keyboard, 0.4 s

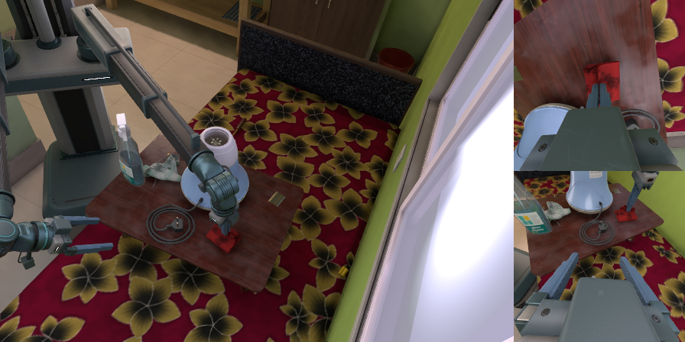R -320 890 520, 64 62 46, 58 1 -81, 80. L 6 980 606, 7 99 10, -62 12 -77, 2. Camera 1245, 8 75 65, 99 -10 0

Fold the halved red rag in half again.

L> d6 r1 w9 i1 l1 x2
